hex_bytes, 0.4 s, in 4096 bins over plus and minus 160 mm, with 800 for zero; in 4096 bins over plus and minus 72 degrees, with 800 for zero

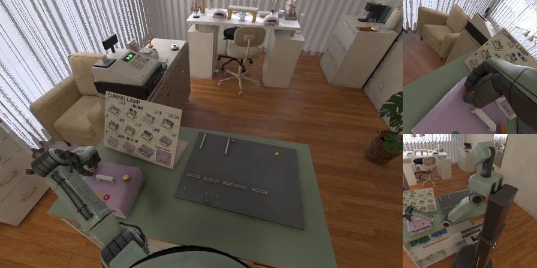R -471 699 468, 0 100 3, -5 -3 100, 17, tips 18 38 148, 31 74 150, 8 75 150, -14 52 67. Base. Camera 816, 0 72 70, 100 0 0

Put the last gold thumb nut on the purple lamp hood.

7FE7FC82C800800800FA180B7F47FD8008008008017EE7F7800800800800800800
